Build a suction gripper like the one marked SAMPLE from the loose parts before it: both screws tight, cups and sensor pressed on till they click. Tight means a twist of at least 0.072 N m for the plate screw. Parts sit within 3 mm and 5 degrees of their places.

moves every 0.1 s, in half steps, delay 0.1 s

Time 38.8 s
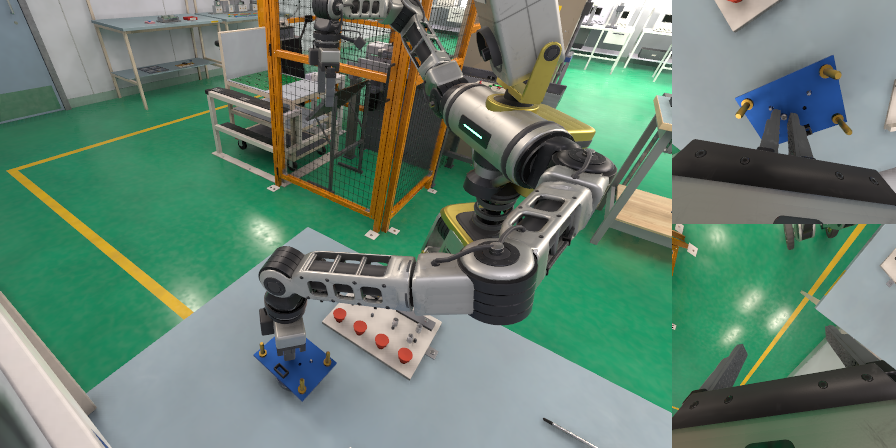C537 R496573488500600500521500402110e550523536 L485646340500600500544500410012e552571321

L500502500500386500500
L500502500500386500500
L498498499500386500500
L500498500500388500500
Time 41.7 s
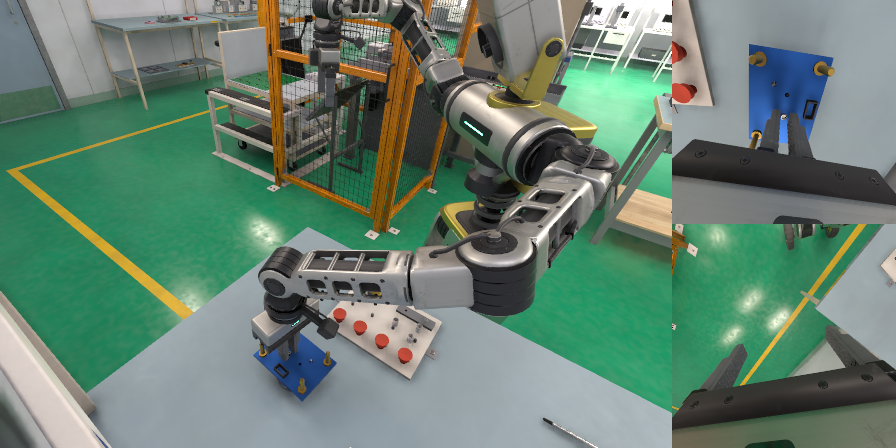C537 R496573488500600500521500402110e550523536 L485647340500600500429500429012e551569322

hold
L500502500500500500500
hold
L500502500500508500500
L500502500500548500500
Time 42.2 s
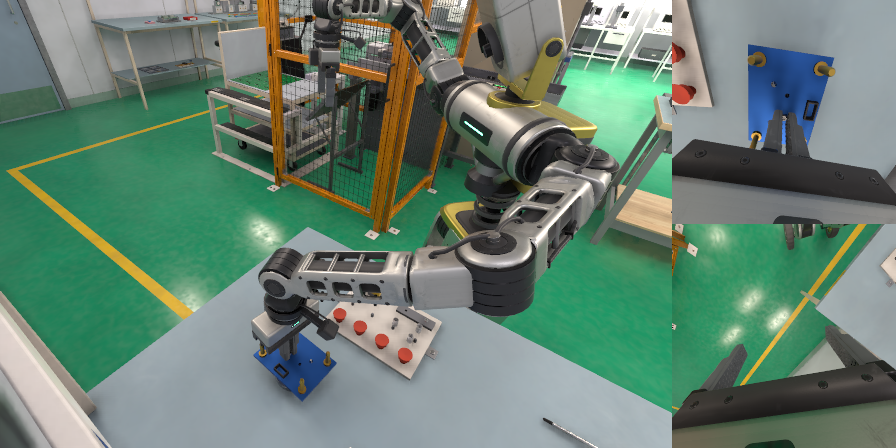C537 R496573488500600500521500402110e550523536 L485647340500600500429500430007e551569322

L500502500500590500500
L500502500500610500500
L500502500500614500500
L500502500500612500500
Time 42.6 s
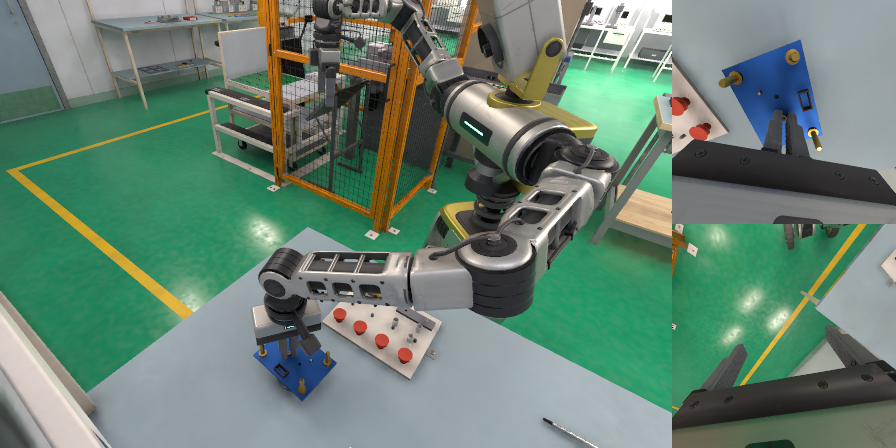C537 R496573488500600500521500402110e550523536 L485647340500600500401500490007e551570322

L500502500500612500500
L500502500500614500500
L500502500500614500500
L500502500500614500500
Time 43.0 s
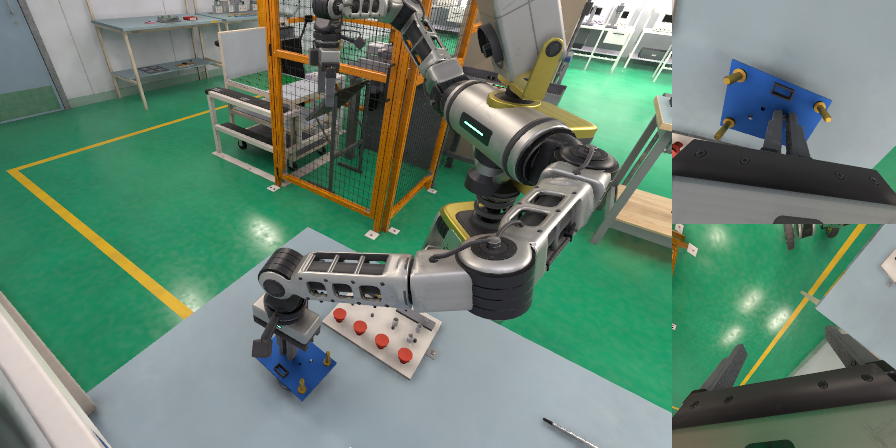C537 R496573488500600500521500402110e550523536 L485647340500600500427500568007e552571322

L500502500500614500500
L500502500500614500500e500494500
L501502498500614500500
L501502498500614500500
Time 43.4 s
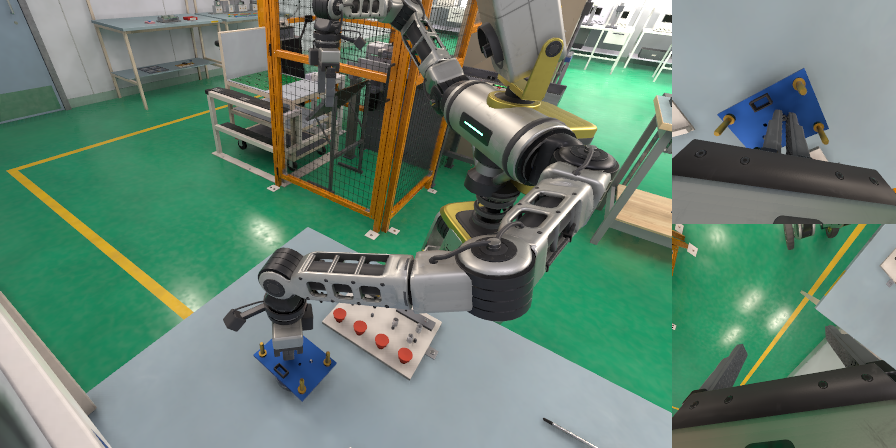C537 R496573489500600500521500402110e550523536 L485647340500600500505500600007e552570322

L501502498500612500500
L501502498500612500500
L501502498500614500500
L501502498500614500500
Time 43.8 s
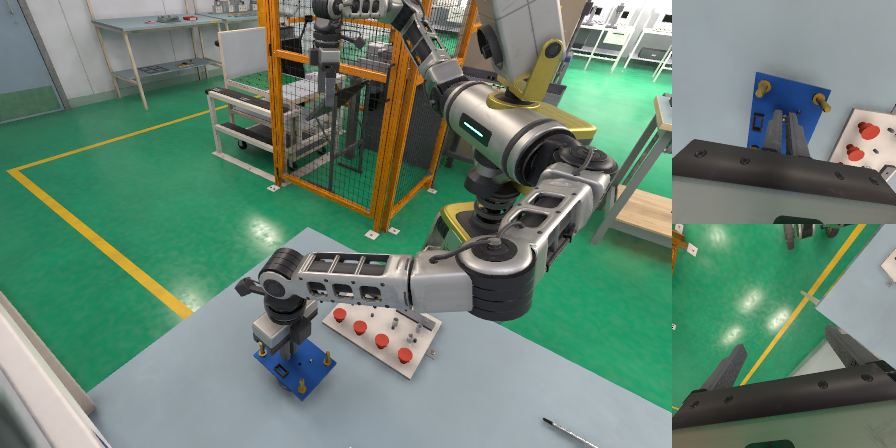C537 R496573489500600500521500402110e550523536 L485647340500600500579500562007e552571322

L501502498500614500500
L501502498500614500500
L501502498500612500500
L501502498498612499500
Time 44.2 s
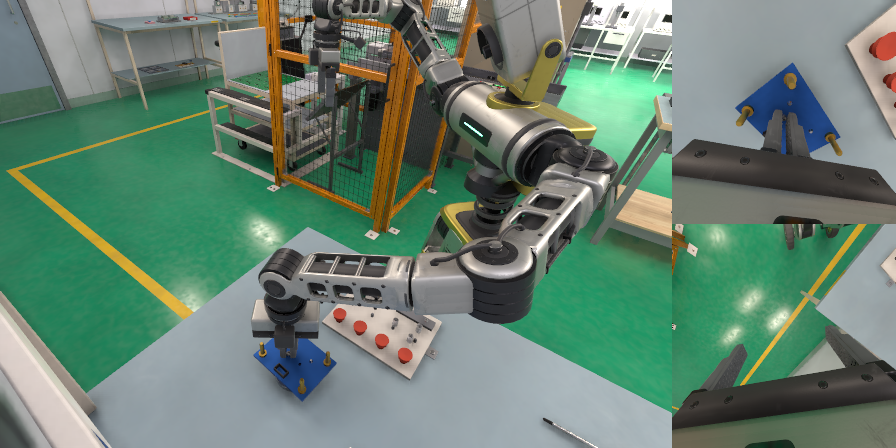C537 R496573489500600500521500402110e550523536 L485647340500600500598500480007e552572321

L501502498498614499500
L501502498500614500500e497492501
L501502498500612500500
L500502500500600500500
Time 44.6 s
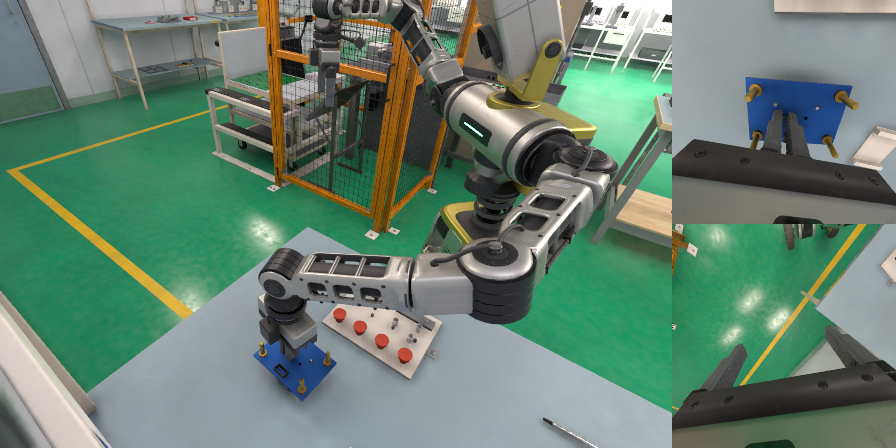C537 R496573489500600500521500402110e550523536 L485647340500600500549500413007e552571321

L500502500500586500500
L500502500500562500500
L500502500500538500514
L500502500500518500505
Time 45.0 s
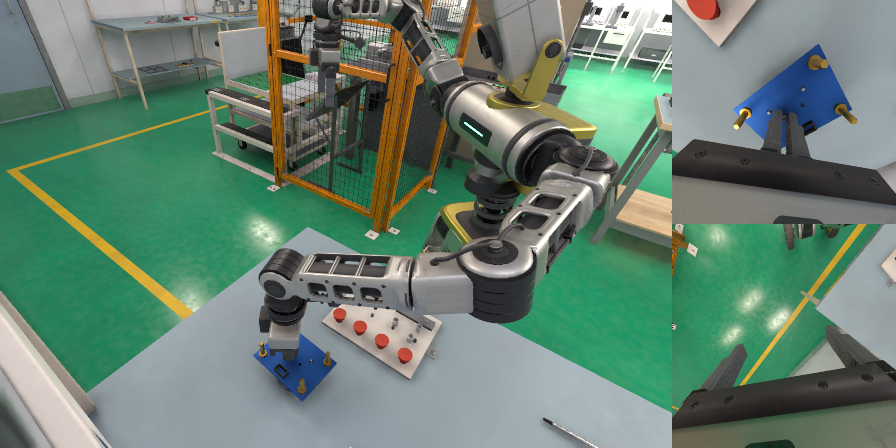C537 R496573489500600500521500402110e550523536 L485647340500600500494500400007e552572321

L500500500500506500500
L499500502
hold
L500496500
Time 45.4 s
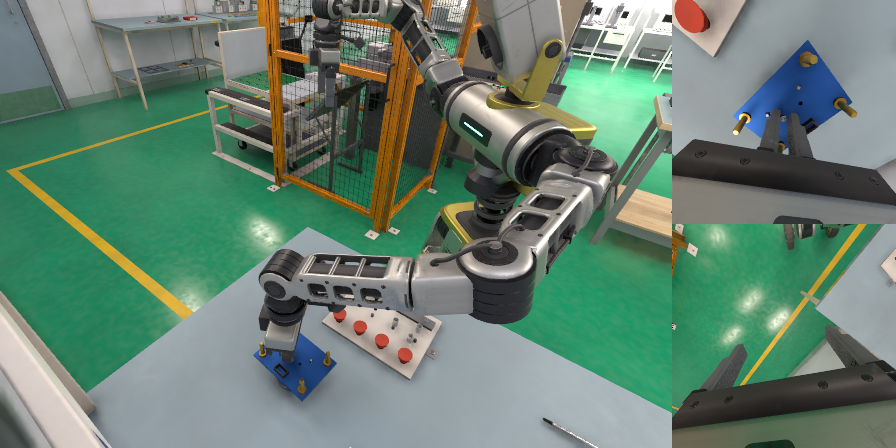C537 R496573489500600500521500402110e550523536 L485647340500600500489500401012e552572321

L500494500500492500500
L500494500500452500500
L499498502500410500500
L500500500500390500500
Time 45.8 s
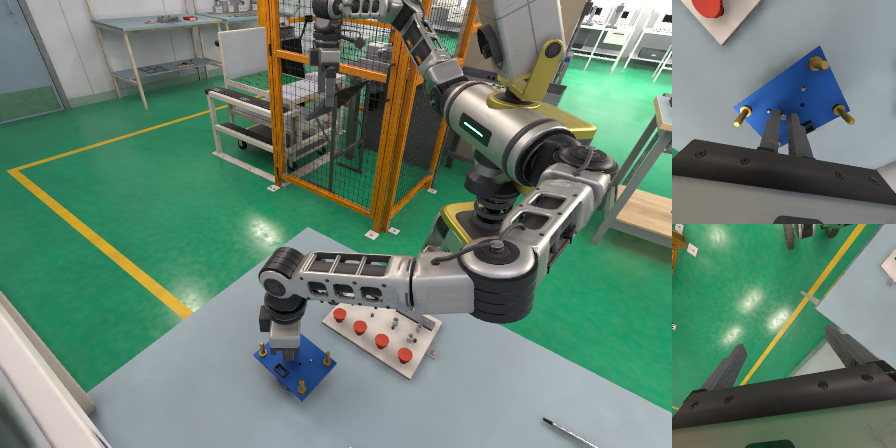C537 R496573488500600500521500402110e550523536 L485646340500600500524500403012e552571321

L500500500500386500500
L500500500500388500500
L500500500500388500500
L500500500500386500500e497492501
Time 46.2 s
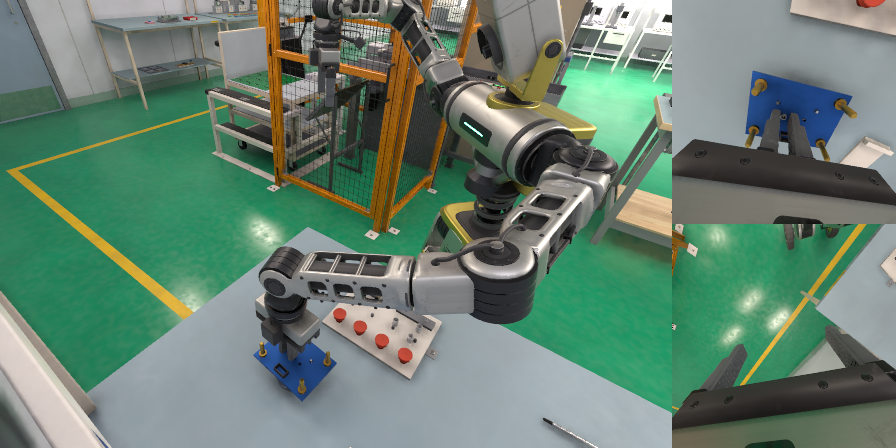C537 R496573488500600500521500402110e550523536 L485646340500600500589500455012e552572321

L498500499500386500500
L500500500500388500500
L500500500500388500500
L500500500500386500500
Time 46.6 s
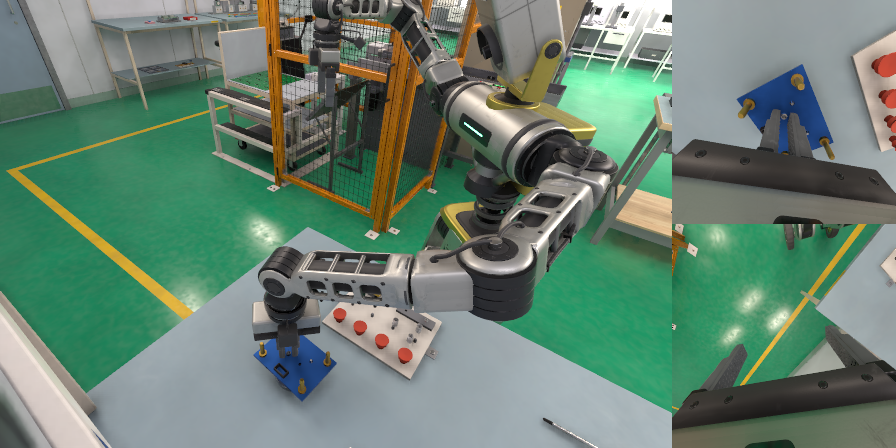C537 R496573488500600500521500402110e550523536 L485646340500600500593500538012e552571321

L500500500500386500500
L500500500500388500500
L500500500500388500500
L500500500500388500500
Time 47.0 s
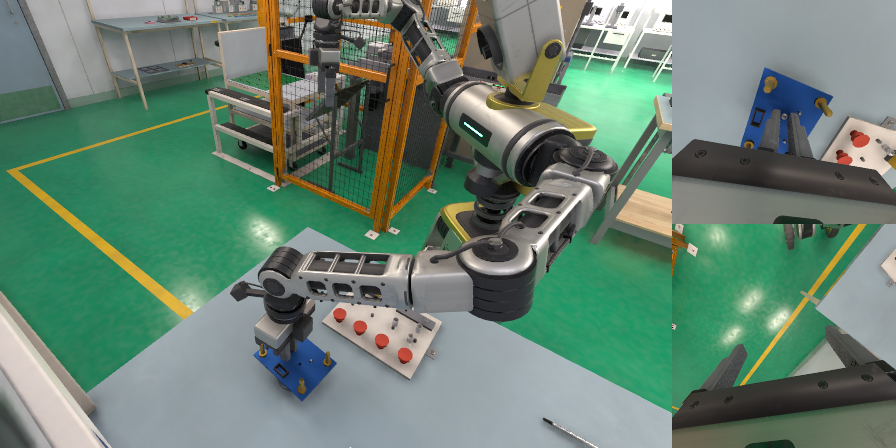C537 R496573488500600500521500402110e550523536 L485646340500600500532500595012e552571321

L500500500500386500500e497490501
L500500500500386500500
L500500500500388500500
L500502500500388500500
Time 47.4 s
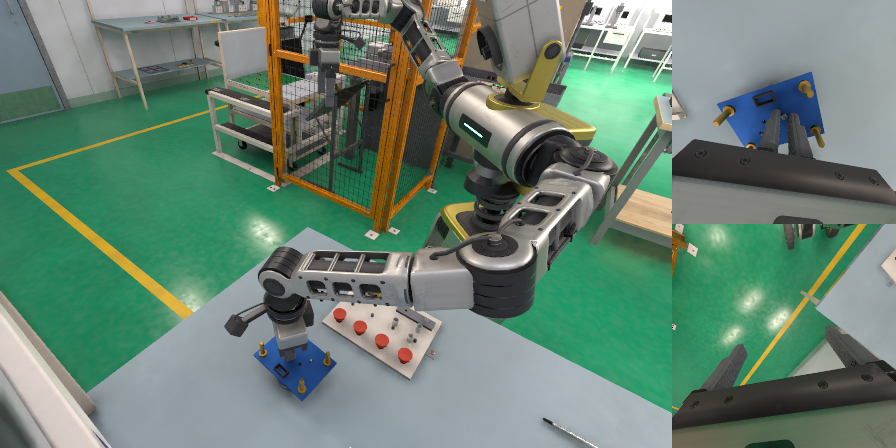C537 R496573489500600500521500402110e550523536 L485646340500600500449500586012e552570322

L500500500500386500500
L500500500500386500500
L500500500500388500500
L500500500500388500500
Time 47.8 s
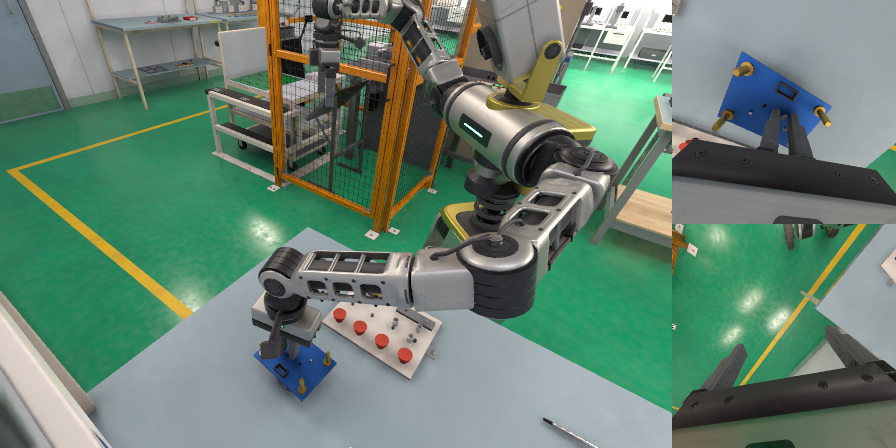C537 R496573488500600500521500402110e550523536 L485646340499600500402499518012e552570321

L500500500501386498500
L500500500501386498500
L500500500500396500500
L500500500500436500500
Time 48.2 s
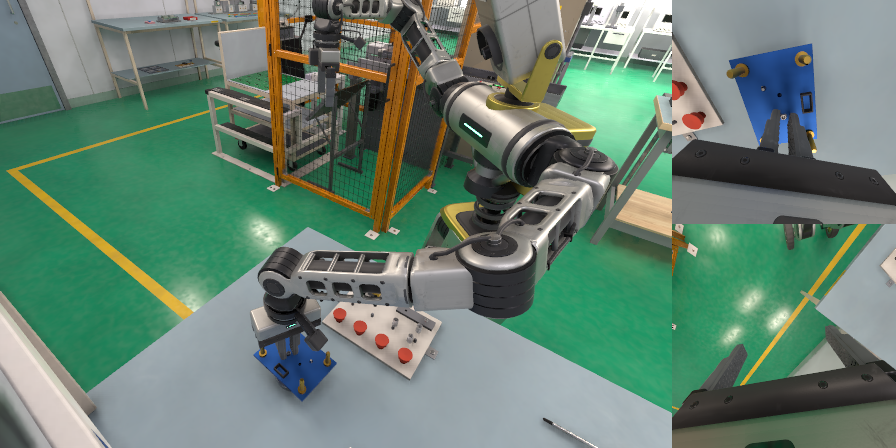C537 R496573488500600500521500402110e550523536 L485646340500600500421500439012e552570322

L501500498500478500500
L500500500500496500500
hold
hold
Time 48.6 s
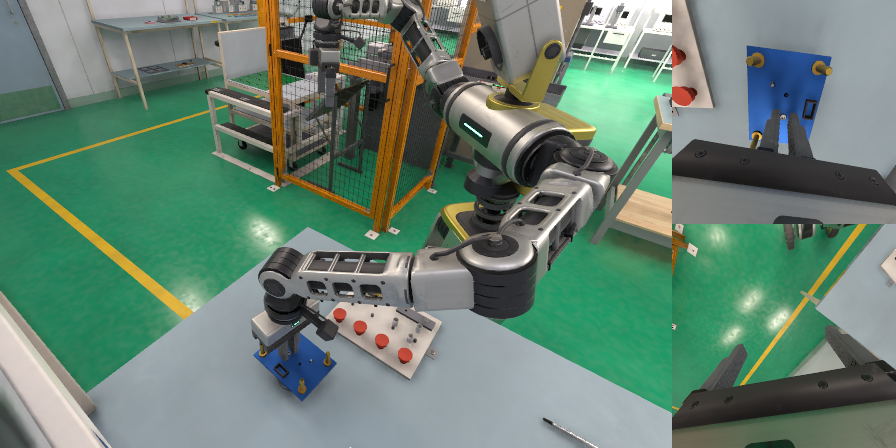C537 R496573488500600500521500402110e550523536 L485646340500600500428500431012e552570322

L500504500
L500506500500500500488
hold
L500502500
hold
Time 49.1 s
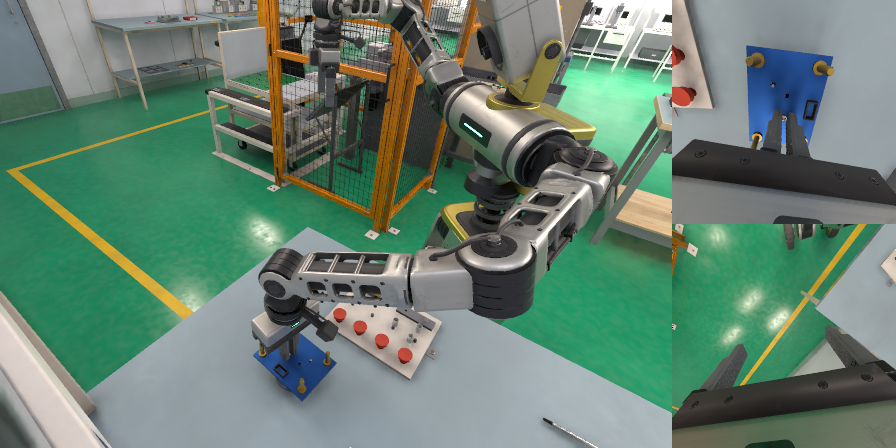C537 R496573489500600500521500402110e550523536 L485647340500600500428500431007e552570322

L500502500500508500500e495496502
L500502500500548500500e495496502
L500502500500590500500
L500502500500610500500
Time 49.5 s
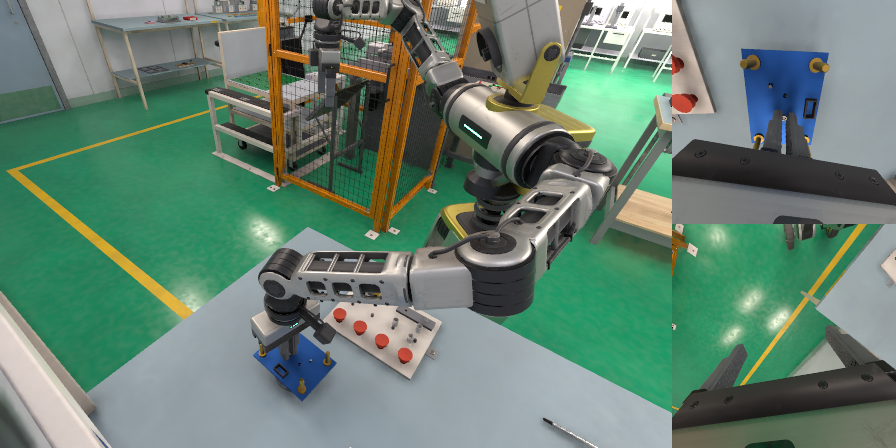C537 R496573489500600500521500402110e551524536 L485647340500600500413500451007e551569322

L500502500500614500500
L500502500500614500500
L500502500500612500500
L500502500500612500500
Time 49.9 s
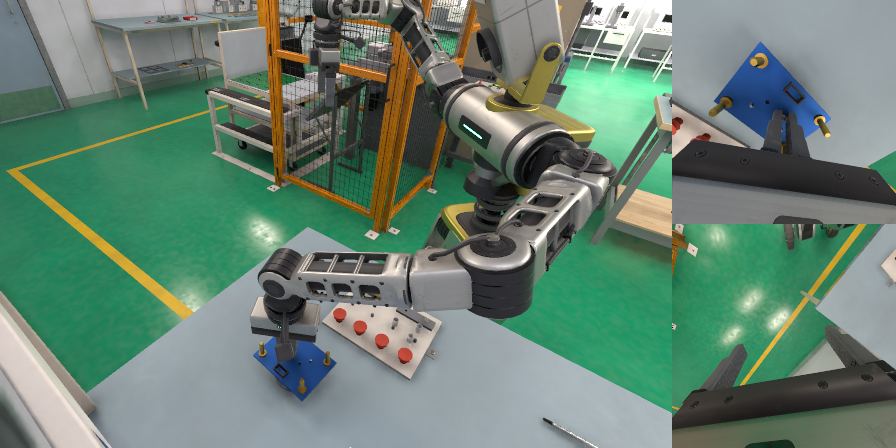C537 R496573489500600500521500402110e551524536 L485647340500600500406500534007e551571322

L502502501500614500500
L502502501500614500500e500496500
L502502501500612500500
L500502500500612500500
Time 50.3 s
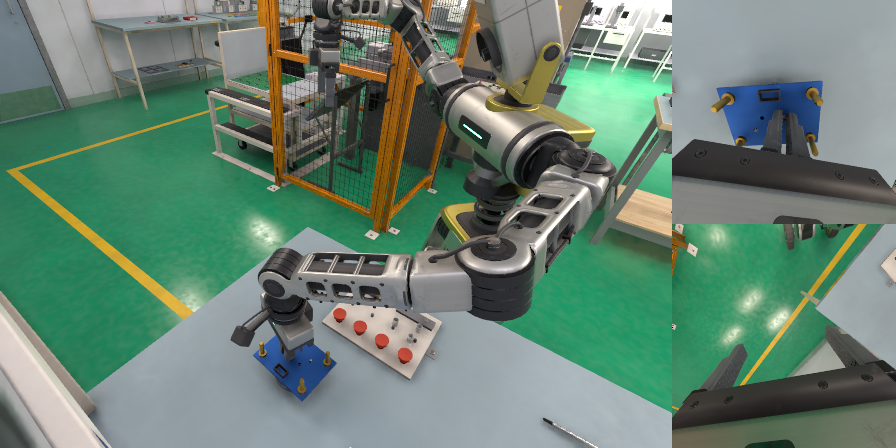C537 R496573488500600500521500402110e550523536 L485647340500600500464500593007e551570322

L500502500500614500500
L500502500500614500500
L501502498500612500500
L501502498500612500500
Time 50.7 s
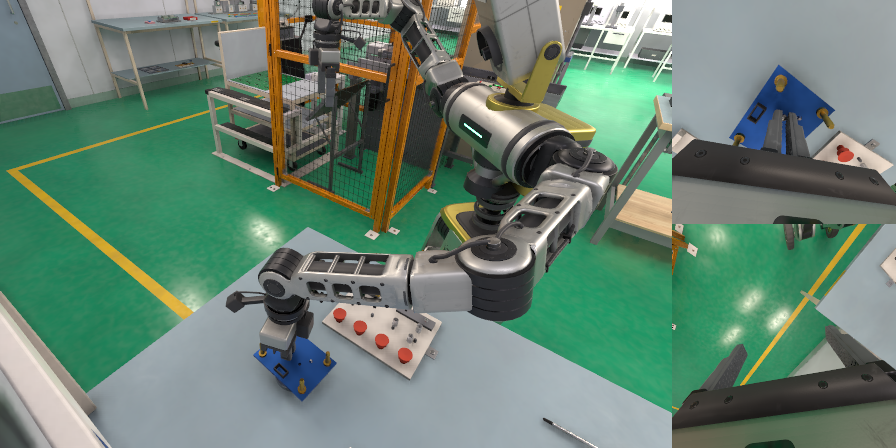C537 R496573489500600500521500402110e551523536 L485647340500600500547500588007e552571322

L501502498500614500500
L501502498500614500500
L501502498500612500500e497498501
L501502498500612500500
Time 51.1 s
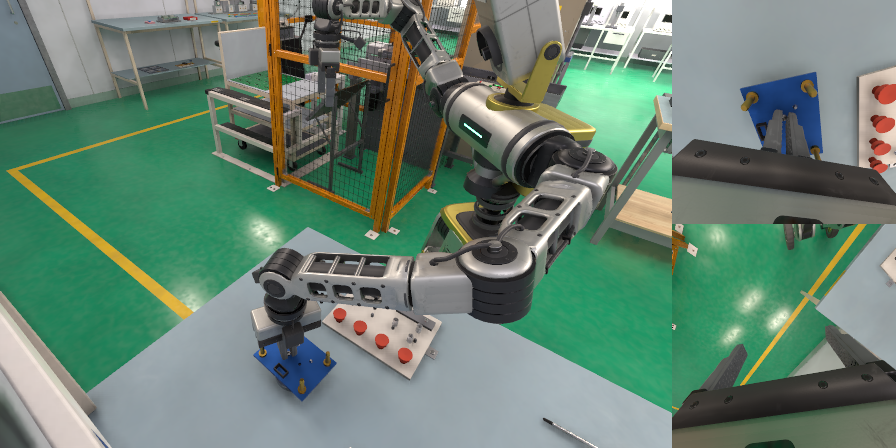C537 R496573489500600500521500402110e551523536 L485647340500600500598500522007e552572321

L501502498500614500500
L501502498500614500500
L501502498498612499500
L501502498498612499500
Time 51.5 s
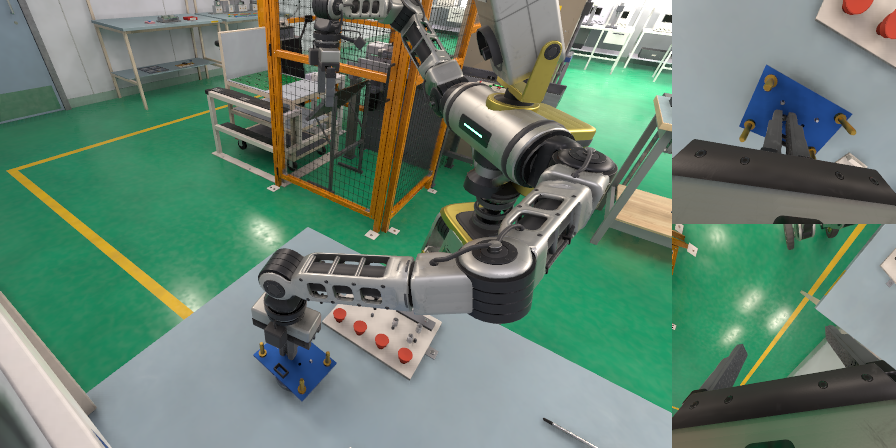C537 R496573489500600500521500402110e550523536 L485647340500600500580500440007e552572321

L500502500500612500500
L500502500500600500500
L500502500500586500500e497492501
L500502500500562500500
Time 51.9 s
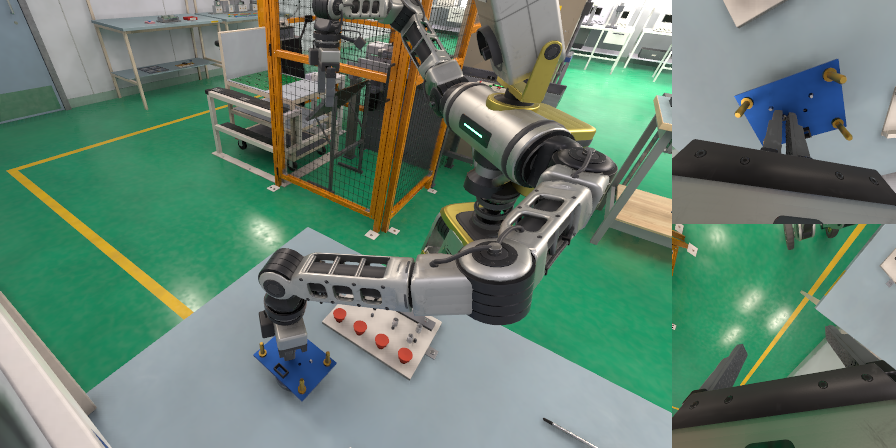C537 R496573489500600500521500402110e550523536 L485647340500600500515500401007e552572321

L500502500500538500514
L500502500500518500505
hold
hold
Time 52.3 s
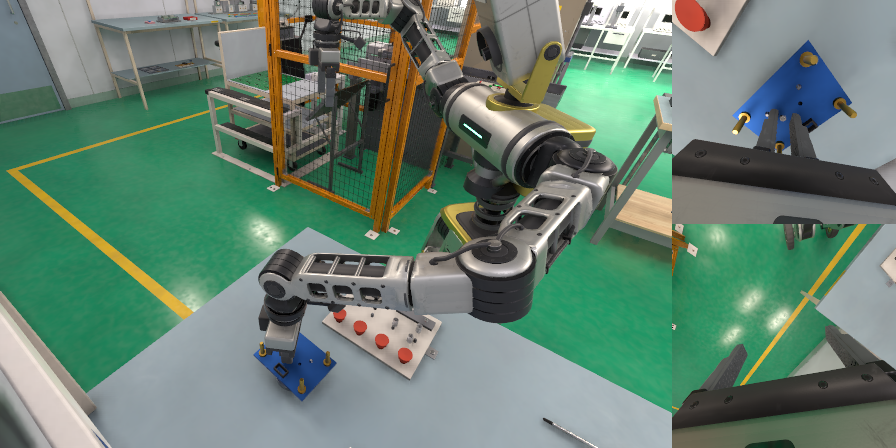C537 R496573488500600500521500402110e551523536 L485648340500600500489500401012e552572321

hold
L498494499
L498492499500492500500
L500494500500452500500
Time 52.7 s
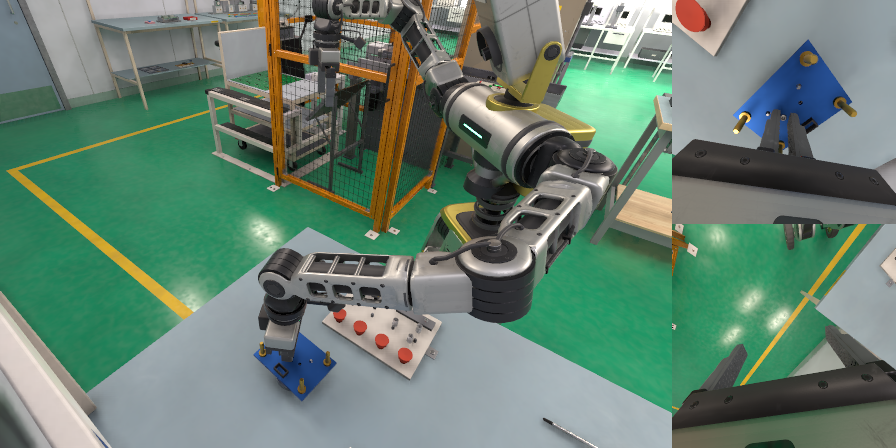C537 R496573488500600500521500402110e551523536 L485647340500600500492500400012e552571322

L500498500500410500500
L500500500500392500500
L500500500500388500500
L500500500500386500500
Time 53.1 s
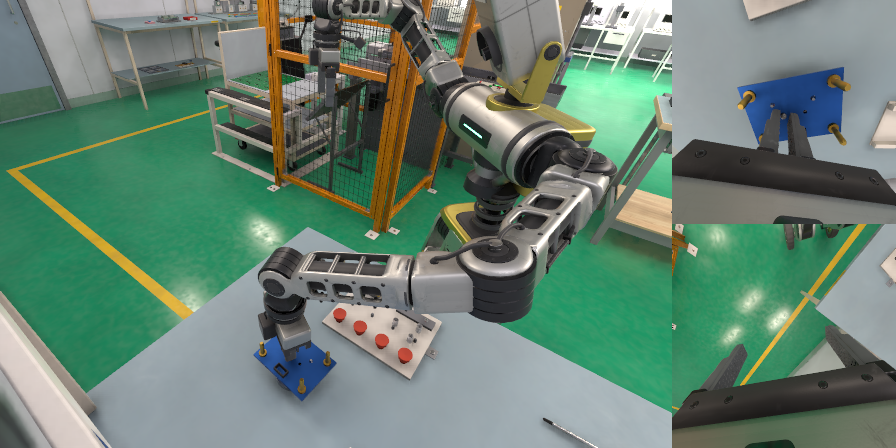C537 R496573488500600500521500402110e551523536 L485646340500600500562500422012e552571321

L500500500500386500500
L500500500500388500500
L500500500500388500500
L500500500500386500500
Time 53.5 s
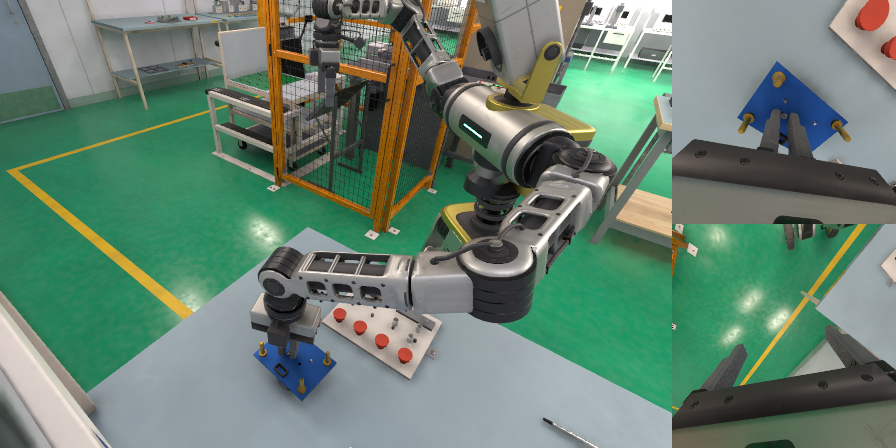C537 R496573488500600500521500402110e551523536 L485646340500600500600500496012e552571321

L500500500500386500500e497496501
L500500500500388500500
L500500500500388500500
L500500500500386500500
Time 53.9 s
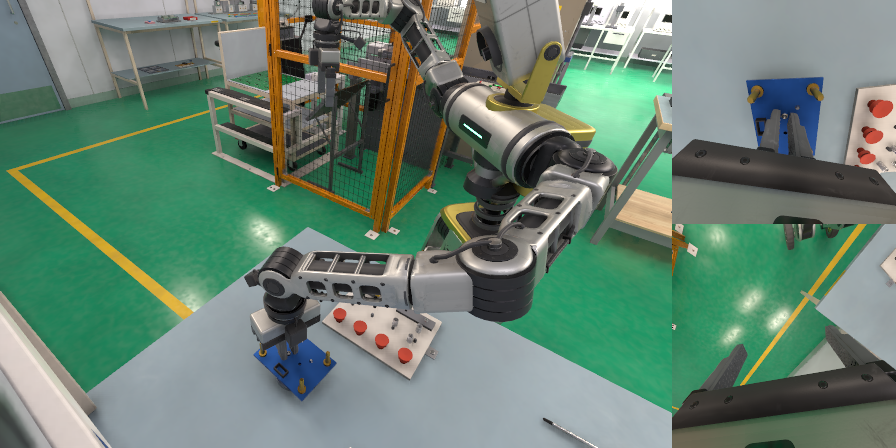C537 R496573488500600500521500402110e551523536 L485646340500600500569500573012e552571321

L500500500500386500500
L500500500500388500500e497494501
L500500500500388500500
L500500500500386500500
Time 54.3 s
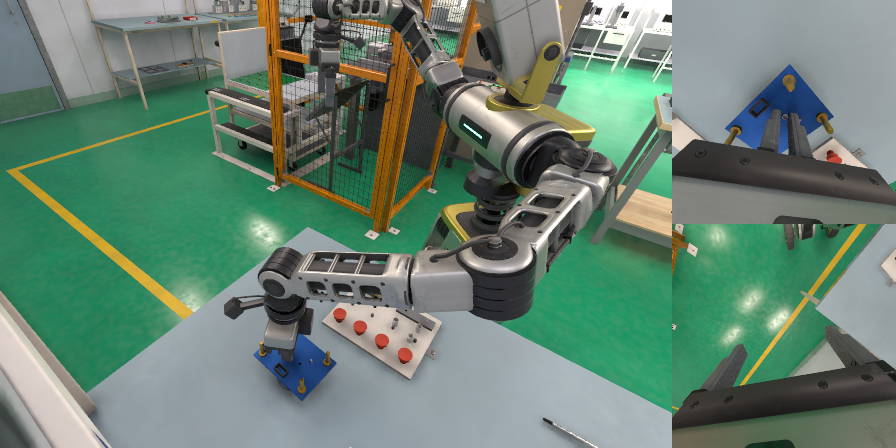C537 R496573488500600500521500402110e551524536 L485646340500600500490500599012e552570322

L500500500500386500500
L500500500500388500500
L500500500500388500500
L500500500500386500500
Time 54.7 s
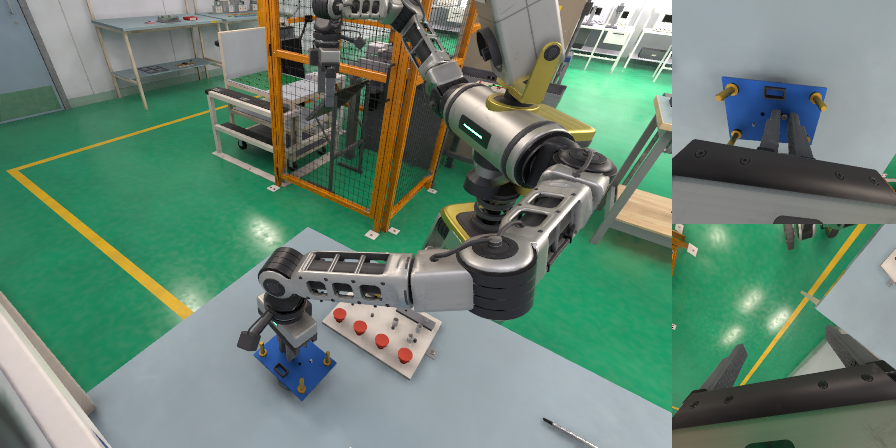C537 R496573488500600500521500402110e551524536 L485646340500600500418500557012e552570321

L500500500500386500500e495494502
L500500500500388500500
L500500500500388500500
L502500501501388498500
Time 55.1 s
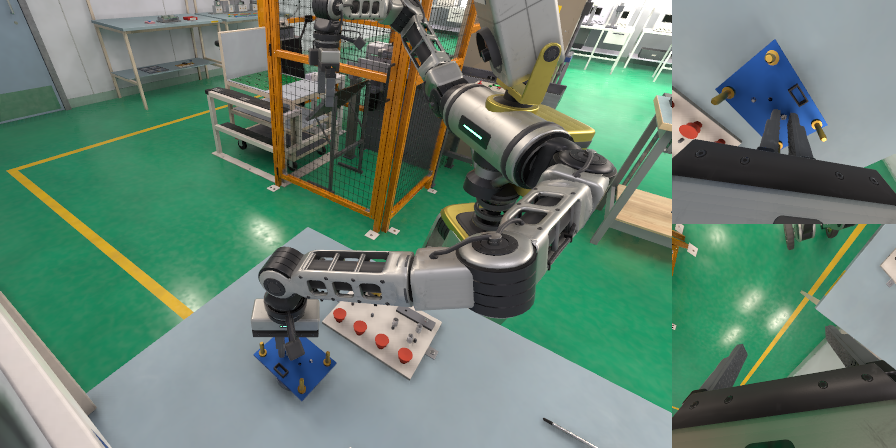C537 R496573489500600500521500402110e551524536 L485646340499600500403499475012e552569322

L500500500501394498500
L500500500500434500500
L500500500500478500500
hold
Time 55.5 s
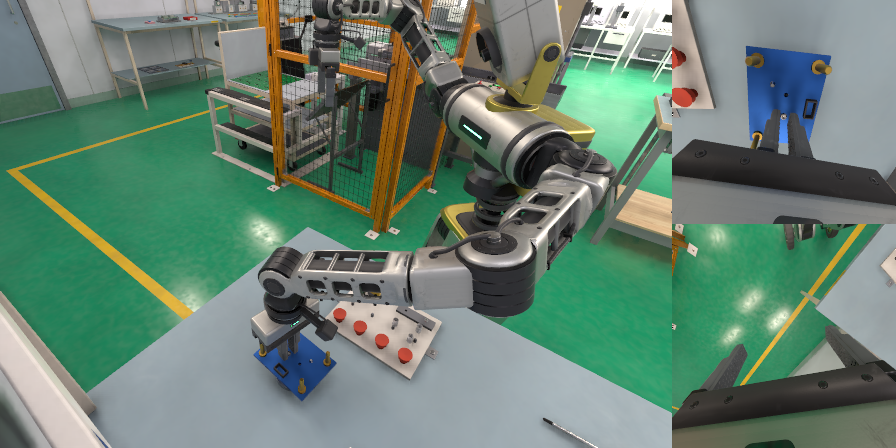C537 R496573488500600500521500402110e551524536 L485646340500600500427500431012e551569322

L500500500500500500500
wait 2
L500504500
L500508500500500500488
hold
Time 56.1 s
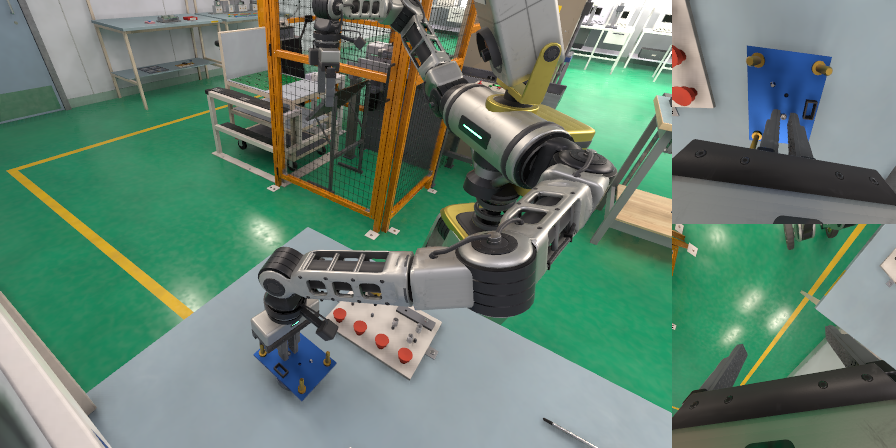C537 R496573488500600500521500402110e551524536 L485647340500600500427500431012e551570322

hold
hold
L500502500500508500500
L500502500500544500500
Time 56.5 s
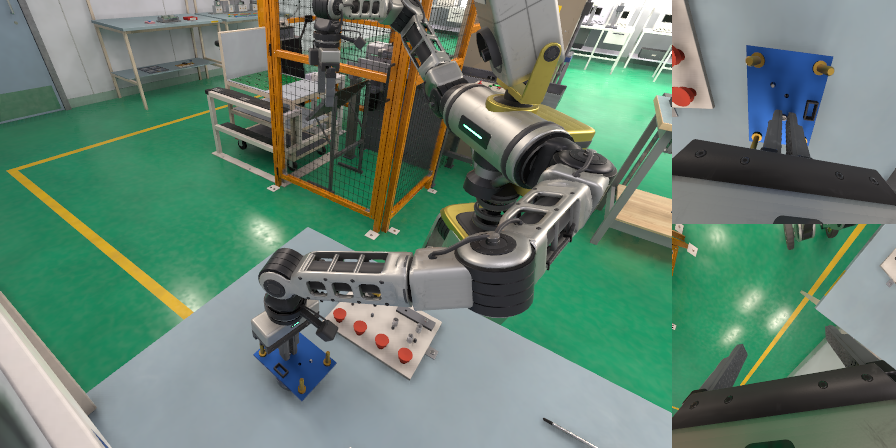C537 R496573489500600500521500402110e551524536 L485647340500600500427500432007e551570322

L500502500500582500500
L500502500500600500500
L500502500500604500500e499496502
L500502500500606500500
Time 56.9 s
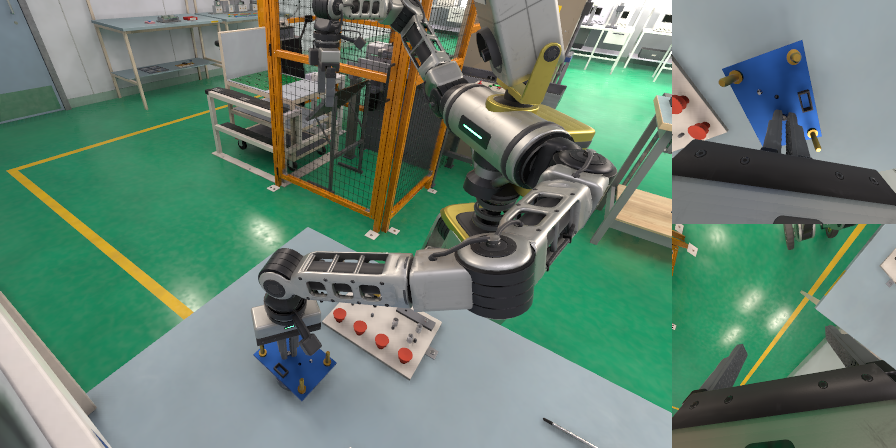C537 R496573488500600500521500402110e551523536 L485647340500600500401500486007e551570322

L500502500500606500500
L500502500500604500500
L500502500500604500500
L500502500500604500500
